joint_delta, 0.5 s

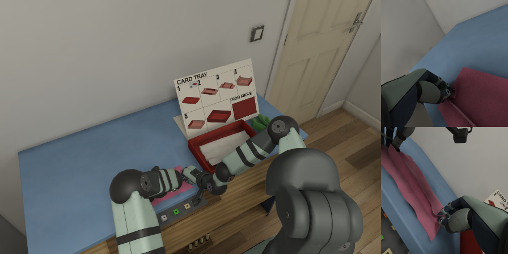R joints 112 20 44 117 28 52 -24, 529 -63 21, 33 8 -94, 91 22 34, 0, tips 13 39 101, 18 47 104, 4 50 104, -11 46 102. L joints 118 -5 36 96 68 -1 79, 536 158 22, 26 -4 -97, -30 -95 -4, 0, tips 14 -40 103, 18 -44 105, 4 -44 104, -11 -39 102. Torso joints 733. Base. Camera 8 190 911, 63 -33 -71, -46 -89 0

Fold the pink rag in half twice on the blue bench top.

R515501518506558449540510t500489503i500505501m500503501r500507500 Lt501486493i498512495m499502499r500500500 B500500500
